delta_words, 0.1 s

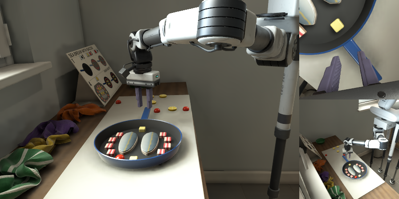R -35 291 826, 0 100 0, -87 0 50, 30. Base. Camera 391, -2 31 95, 100 6 0

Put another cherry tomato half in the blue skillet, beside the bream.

R right 19 down 4 away 61 cw 7 B500500500
